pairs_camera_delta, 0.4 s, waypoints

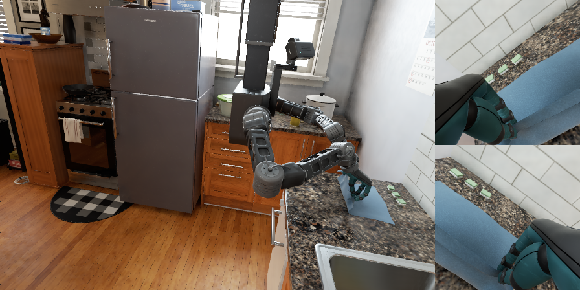R 582 212 1151, -7 91 40, 98 15 -15, 0, tips 16 41 124, 22 52 126, 2 48 124, -12 47 122. L 633 134 1339, -7 91 41, -98 -15 15, 0, tips 15 -41 125, 22 -52 126, 3 -54 126, -12 -47 122. Base. Camera 1597, 7 -92 -40

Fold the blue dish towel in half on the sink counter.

R: position x=+60 y=+19 z=-7 rotation rx=-0.4 ry=+1.0 rz=+0.7 thumb thumb_x=+6 thumb_y=+40 thumb_z=-24 index index_x=-4 index_y=-28 index_z=-15 middle middle_x=+3 middle_y=-9 middle_z=-6 ring ring_x=+0 ring_y=+0 ring_z=+0 | L: position x=+66 y=+19 z=-5 rotation rx=-0.1 ry=+0.4 rz=+0.2 grip=+1 thumb thumb_x=+6 thumb_y=-42 thumb_z=-25 index index_x=-4 index_y=+26 index_z=-14 middle middle_x=+2 middle_y=+15 middle_z=-8 ring ring_x=+0 ring_y=+0 ring_z=+0 | base forward=+0 left=+0 turn_left=+0.0
